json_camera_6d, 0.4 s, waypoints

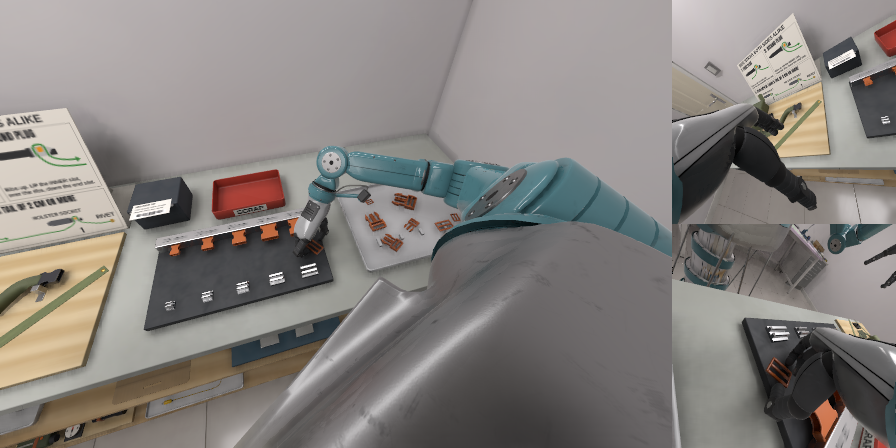R -59 58 614, -1 62 78, -63 60 -48, 20, tips 17 22 107, 17 72 107, 6 44 74. L -451 172 248, 0 62 78, 75 52 -41, 96, tips 15 12 123, 21 -106 124, 4 -106 125. Base. Head -49 52. Camera 528, 0 -62 -78
{"right": {"position": [-0.059, 0.058, 0.614], "rotation": [0.774, 0.500, -0.389, -0.633, 0.605, -0.483], "gripper": 0.020, "thumb": [0.017, 0.022, 0.107], "index": [0.017, 0.072, 0.107], "middle": [0.006, 0.044, 0.074]}, "left": {"position": [-0.451, 0.172, 0.248], "rotation": [0.660, -0.588, 0.468, 0.752, 0.516, -0.410], "gripper": 0.096, "thumb": [0.015, 0.012, 0.123], "index": [0.021, -0.106, 0.124], "middle": [0.004, -0.106, 0.125]}, "base": [0.000, 0.000, 0.000], "head": [-0.850, 0.899]}

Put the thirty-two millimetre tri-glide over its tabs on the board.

{"right": {"position": [-0.059, 0.059, 0.616], "rotation": [0.774, 0.498, -0.390, -0.633, 0.606, -0.482], "gripper": 0.014, "thumb": [0.017, 0.027, 0.106], "index": [0.017, 0.067, 0.108], "middle": [0.006, 0.044, 0.074]}, "left": {"position": [-0.451, 0.172, 0.248], "rotation": [0.660, -0.588, 0.468, 0.752, 0.516, -0.411], "gripper": 0.096, "thumb": [0.015, 0.012, 0.123], "index": [0.021, -0.106, 0.124], "middle": [0.004, -0.106, 0.125]}, "base": [0.000, 0.000, 0.000], "head": [-0.850, 0.899]}
